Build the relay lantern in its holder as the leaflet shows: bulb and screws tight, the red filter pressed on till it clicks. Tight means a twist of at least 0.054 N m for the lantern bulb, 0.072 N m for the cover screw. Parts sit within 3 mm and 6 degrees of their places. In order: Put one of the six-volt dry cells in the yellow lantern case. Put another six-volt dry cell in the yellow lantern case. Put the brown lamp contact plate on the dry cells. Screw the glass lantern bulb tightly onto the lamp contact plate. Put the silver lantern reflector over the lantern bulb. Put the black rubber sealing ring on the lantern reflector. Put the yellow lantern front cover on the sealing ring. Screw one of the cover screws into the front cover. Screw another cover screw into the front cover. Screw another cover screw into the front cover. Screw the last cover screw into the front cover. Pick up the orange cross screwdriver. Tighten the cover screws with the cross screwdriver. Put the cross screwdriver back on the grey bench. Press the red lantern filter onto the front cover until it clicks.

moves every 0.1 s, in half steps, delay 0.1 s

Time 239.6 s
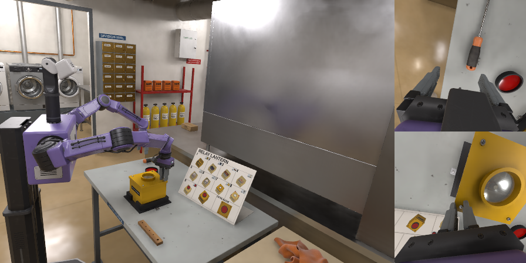C516 R464669576500600499405500531017e426591505 L407684712500600500568500427094e346586673

R500500500502372500500
R500502498502372500500
R500500498500372500500e507530488
R500500500500372500500
R500500502500372500500
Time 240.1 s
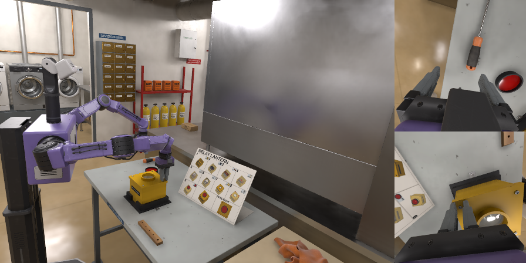C516 R464669576500600500423500437017e428597502 L407684712500600500568500427094e346586673

R500500500500372500500e504532490
R500500500500372500500
R500502498500372500500
R500502500502372502500e502532494
R498500500502380502500
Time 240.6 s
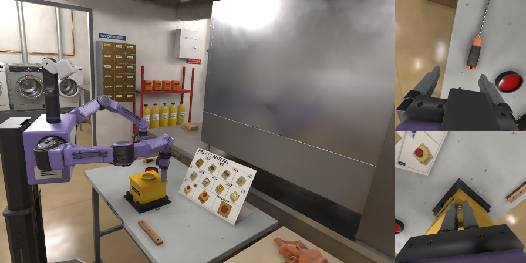C516 R464669576500600499511499401017e429604501 L407684712500600500568500427094e346586673

R498500500500416500500
hold
R500500500500488500500
hold
hold
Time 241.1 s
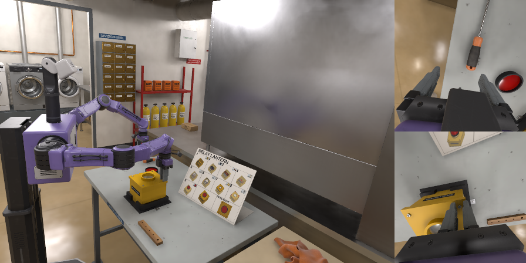C516 R464669576500600499563500422017e429608500 L407684712500600500568500427094e347586673

R500502500
R500504500
hold
hold
hold
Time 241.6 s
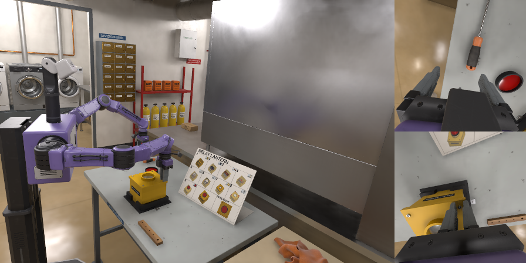C516 R464670576500600500563500422017e429608500 L407684712500600500568500427094e347586673

R500500500500504500483
R500500500500514500500
R500498498500552500500
R500498498500592498500e500484500
R500498498500620498500
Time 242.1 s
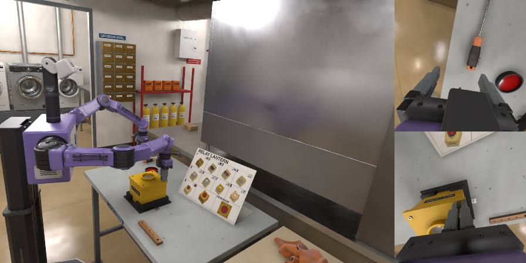C516 R464670576499600500554500416008e429607501 L407684712500600500568500427094e346586673

R500498498500630498500
R500498498498632500500e496470506
R500498498498632500500
R500498498498632500500
R500498498500634500500e496470510
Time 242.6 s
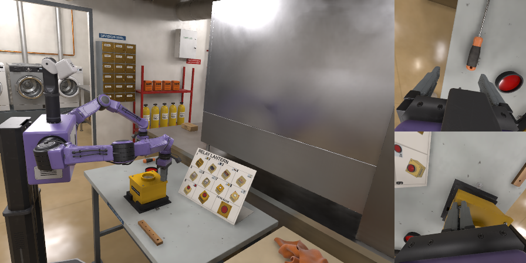C516 R464670576500600500461500408008e428601501 L407684712500600500568500427094e346586673

R500498498500634500500
R500498498498632500500e494474510
R500496498498632500500
R500496498498632500500
R500496498498632500500e489468515
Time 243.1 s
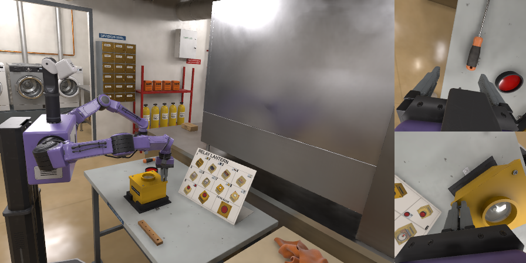C516 R464670576500600500401500486008e427594504 L407684712500600500568500427094e346586673

R500496498498632500500
R500496498500632498500
R500496498500632498500e487468519
R500496498498632498500
R500496498498632500500
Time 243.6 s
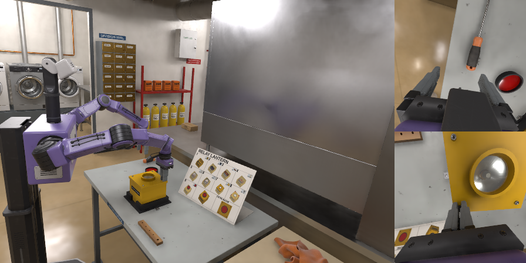C516 R464670576500600500437500577008e424587507 L407684712500600500568500427094e346586673

R500496498500634500500e483470523
R500496498500634500500
R500494498500632498500
R500494500498628498500e479474527
R500494500498616498500
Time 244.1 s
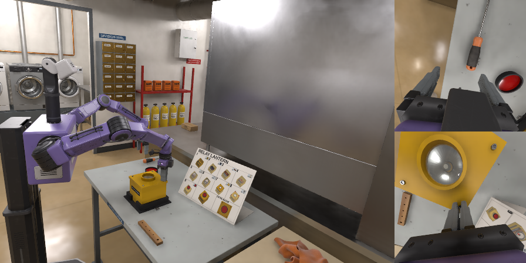C516 R464670576499600500534500594008e420580513 L407684712500600500568500427094e346586673

R500494500500600500500
R500494500500590500500
R500494500500586500500
R500494500500584498500
R502494500500584498500e485488517
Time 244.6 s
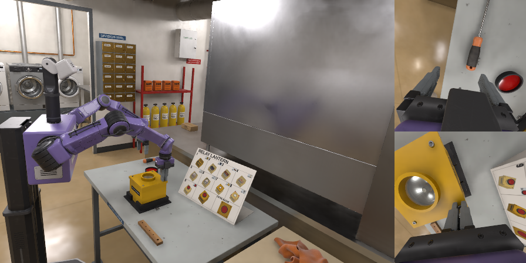C516 R464670576499600500591501541008e416577519 L407684712500600500568500427094e346586673

R500494500500584498500
R500494500500578500500e479488529
R500494500500554500500
R502494500498528498500
hold
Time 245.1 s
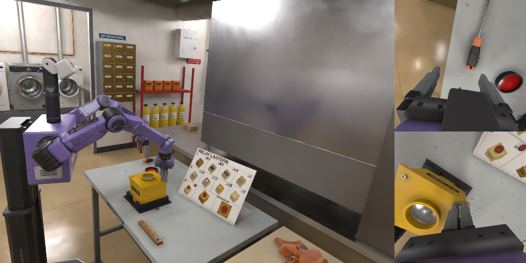C516 R464670576499600500598501482008e412574524 L407684712500600500568500427094e346586673

hold
hold
R500500500500500500500
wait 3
R500500500500500500540
R500500500500500500540
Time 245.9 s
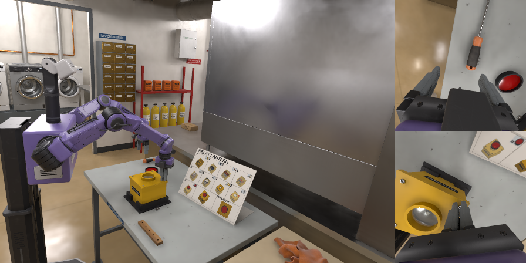C516 R464670576500600499598500478008e412574525 L407684712500600500568500427094e346586673

R500500500500500500540
R500502498500498500513
hold
R498500498
R498498500
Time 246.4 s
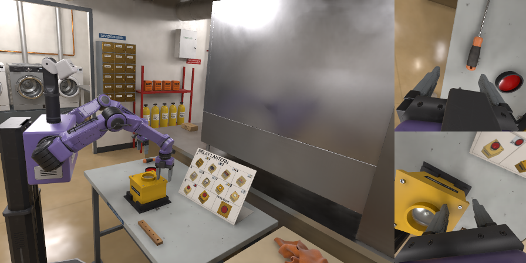C516 R464670576500600499598500479056e412574525 L407684712500600500568500427094e346586673

R498478500500488500500
R498456500500474500500
R498448498502444500500
R494456498502416500500
R492466498500396500500e514492463
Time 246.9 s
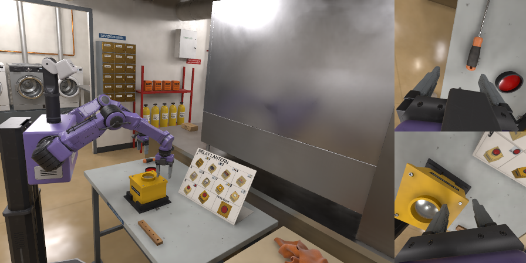C516 R464664576500600499600500494056e411571523 L407684712500600500568500427094e346586673

R490472498500388500500e518498461
R486474497500386502500e518500461
R484474495500386502500e516500461
R482474495500386500500e514500463
R482476495500386500500e514504463
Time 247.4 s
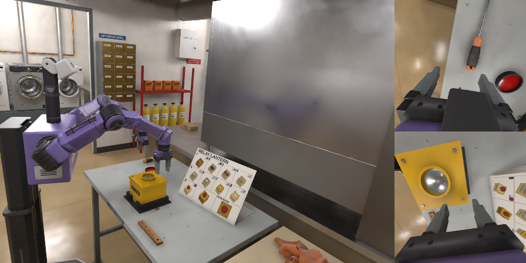C516 R461657576500600500571500571056e414570514 L407684712500600500568500427094e346586673

R482476495500386500500e514506463
R482476497500386502500e516508465
R482476497500386500500e516510465
R480476495500386500500e516512467
R480478495500386500500e514514467
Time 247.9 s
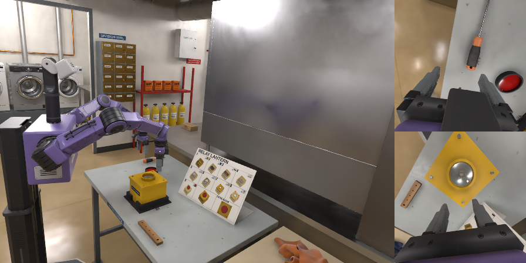C516 R457652575500600500489500599056e417571506 L407684712500600500568500427094e346586673

R480476495500386502500e514516469
R482476495500386500500e513518473
R482476495498386500500e513520473
R482476495500386500500e513520475
R480476495500388500500e513522477
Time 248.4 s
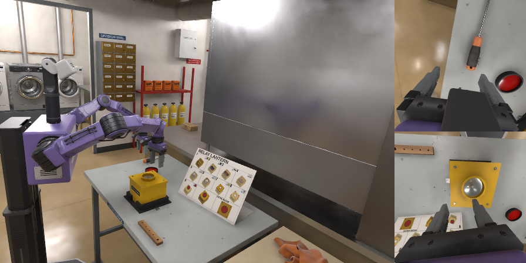C516 R453646574500600500416500554056e420574498 L407684712500600500568500427094e346586673

R480478495500388502500e513524479
R482478495500390500500e511520483
R488484497500418500500e509516488
R492492498500456500500
hold
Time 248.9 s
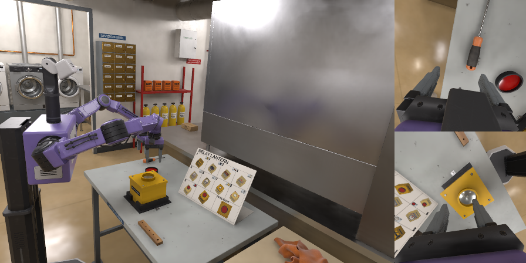C516 R449641573500600500403500474056e423579493 L407684712500600500568500427094e346586673

hold
R500500500
hold
B507500500
B522500500
B536500500
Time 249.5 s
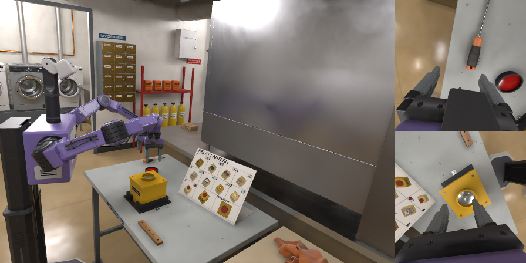C516 R449641573500600500405500468056e424579494 L407684712500600500568500427094e347586673

B543500499
B540500499
B528500500
hold
hold
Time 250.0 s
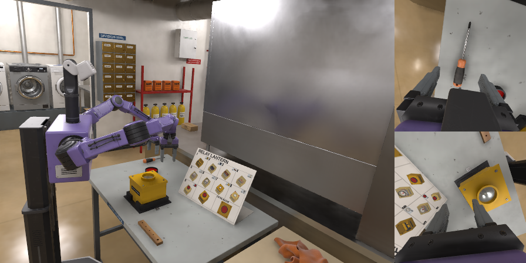C516 R469642580499600500405499469056e441579499 L427685719499600500568501427094e365586679

R482490493
hold
hold
hold
hold
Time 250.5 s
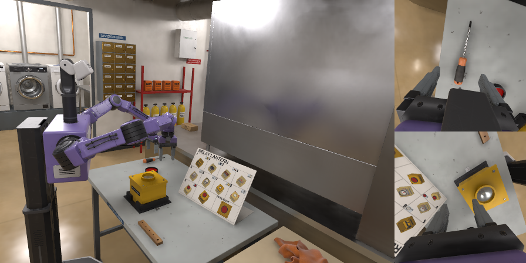C516 R467641579500600500405500468056e441579500 L425684718500600500568500427094e365586679

hold
L494502496500500498462
L500514496
L502530496
L504542498
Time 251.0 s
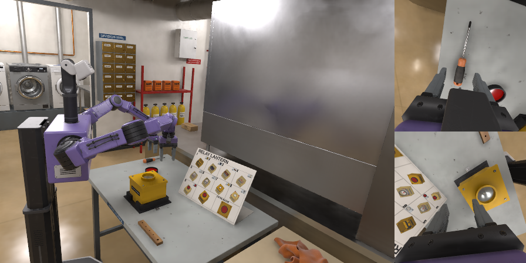C516 R467641579500600500405500468056e442579500 L425685718500600500568500427055e365587679

L500558498
L498570500
L498570500
L500560500
L502538500
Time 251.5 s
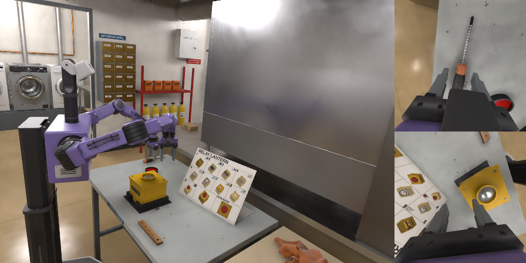C516 R467641579500600500405500468056e442579500 L426698718500600500568500427056e369594679

hold
hold
hold
hold
hold
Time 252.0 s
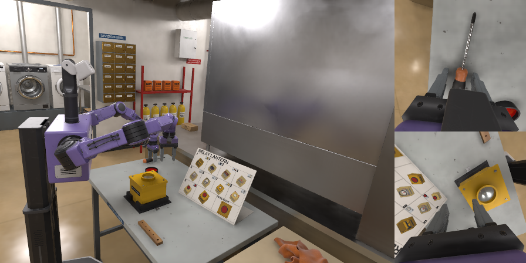C516 R467641579500600500405500468056e442579500 L426702718500600500568500427056e371597679

hold
R482474507 L500498500500500500460
R459446514 L500492500500500500460
R439414523 L498464498500500500460
R425400526e467444514 L496430496500496500471
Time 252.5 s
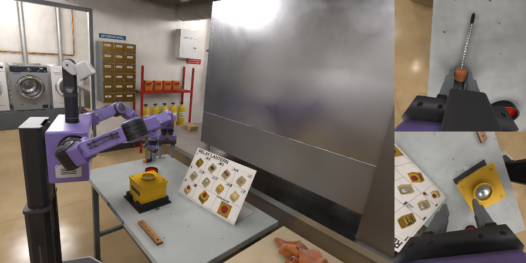C516 R464635581500600500405500469056e440577500 L426702718500600500568500427028e370597679

R421390528e463442518 L499396488500482500500
R419388528e459442522 L501378474500462500500e469416486
R421390526e455442526 L504382452492442500500
R423394526e453446528 L505400430482428499500
R433408525e457456526 L508422414464426498500
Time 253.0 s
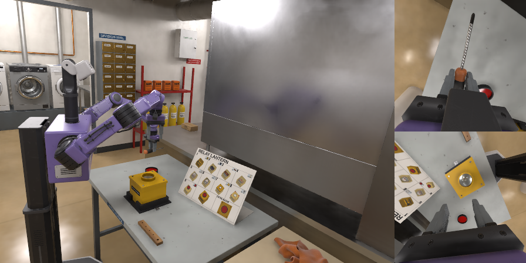C516 R446611587500600500405500469056e432564504 L426679712501600498584498446028e364582677

R447428521 L511436402448432495500
R469458512 L513444395434440495500
R486482505 L514446387426448494500
L516444377420454496500
L517440369418462498500
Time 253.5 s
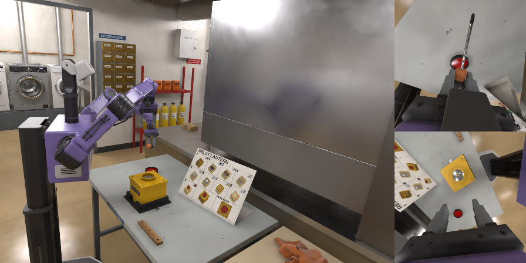C516 R437599591500600500405500469056e425557508 L428666690513591460599484496028e356576678

L517438363418468498500e457532526
L517438359420474500500e459538526
L515438357426480500500
L513438356432486499500
L513440358440490497500
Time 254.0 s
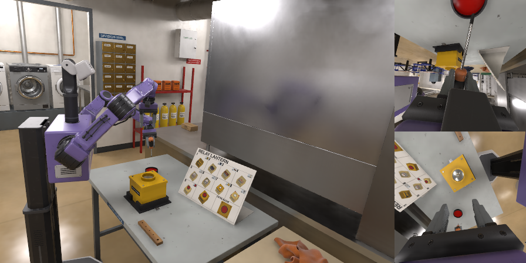C516 R437599590500600500405500468056e425557508 L432653659527554420596491526028e347582683

L513442360446494497500
L513446362454496496500
L511448364462498496500
L511448364468498494500
L511450364474500495500
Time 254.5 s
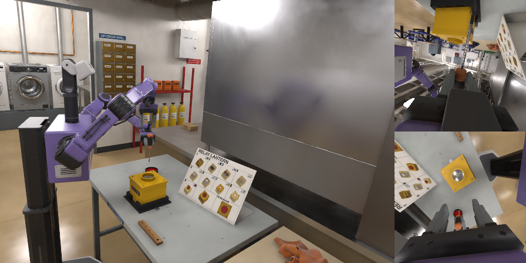C516 R437599590500600500405500469056e425557508 L435641629531522407595499531028e345586685

L511452364478500493500
L511454366484500495500
L510456370488498495500
R500504500 L508460380492498498500
R500528500 L507470406
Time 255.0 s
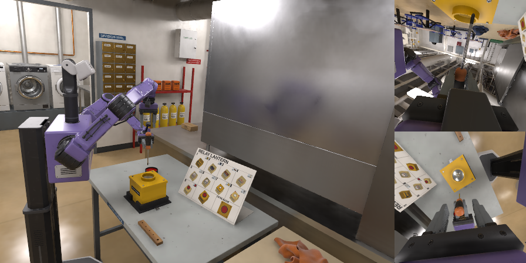C516 R437599590500600500405500469056e425557508 L437630599531508405595500531028e352586683

R500556500 L503480434
R500578500 L502488464
R500584500e528530491
R500580500
R500570500
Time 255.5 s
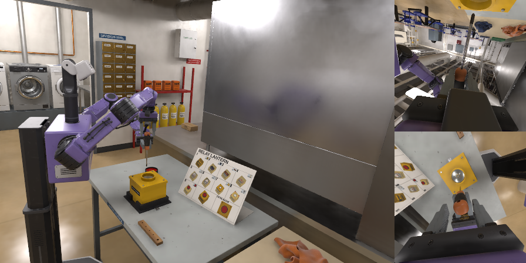C516 R437613590500600500405500468056e428560507 L438627588532507405595500532028e358585681

R500544498
R498520498
L500500500
hold
hold
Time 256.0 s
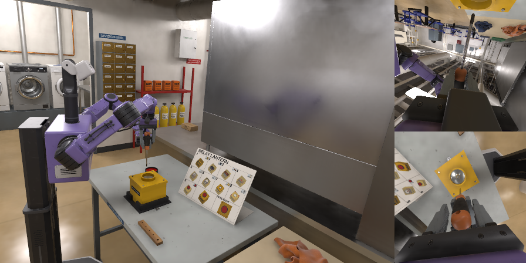C516 R437621590500600500405500468056e431563506 L438627588532507405595500532028e358585681

R500500502500500500460
R500500500500500500460
R500500500500500500460
R500500500500500500490
R500500500500500500490
R502500500500500500490
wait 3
